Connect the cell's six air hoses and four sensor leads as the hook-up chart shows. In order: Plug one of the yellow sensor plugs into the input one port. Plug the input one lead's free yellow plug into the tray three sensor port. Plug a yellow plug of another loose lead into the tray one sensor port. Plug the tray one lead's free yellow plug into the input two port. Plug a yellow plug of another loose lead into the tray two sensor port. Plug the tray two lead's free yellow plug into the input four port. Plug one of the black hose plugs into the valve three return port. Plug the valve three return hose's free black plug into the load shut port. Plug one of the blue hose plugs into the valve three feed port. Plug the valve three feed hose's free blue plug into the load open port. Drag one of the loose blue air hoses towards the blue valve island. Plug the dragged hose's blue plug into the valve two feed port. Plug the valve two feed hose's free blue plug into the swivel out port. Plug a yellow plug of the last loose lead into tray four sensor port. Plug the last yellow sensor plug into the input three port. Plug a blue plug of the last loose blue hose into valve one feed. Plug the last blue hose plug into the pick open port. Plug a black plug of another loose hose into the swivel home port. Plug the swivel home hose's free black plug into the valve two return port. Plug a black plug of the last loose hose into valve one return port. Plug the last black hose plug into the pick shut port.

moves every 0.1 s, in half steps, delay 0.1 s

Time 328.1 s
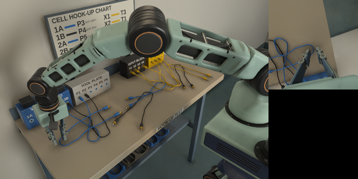C533 R421644392489598514422500437025e507537370

R532440548508534504500
R544458562512552504500
R548478566514560504500
R548488568514560504500
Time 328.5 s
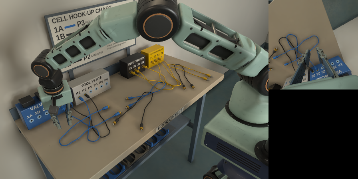C533 R428632402490597521410500457028e512528368

R550494570516562502500e498514472
R548496568516562498500
R548498566516562496500
R548498568516562496500
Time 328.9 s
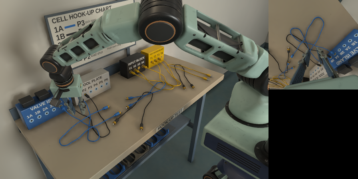C533 R439630416501594533400500503028e513529363

R550500568516562496500
R548502566514560494500
R544504560512554492500
R540508552510548492500
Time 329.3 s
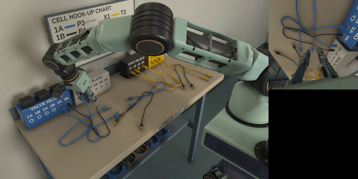C533 R449629431521590539412500548028e508537366

R536516546508540494500
R530524540506528494500
R518526524504516496500
R506524510
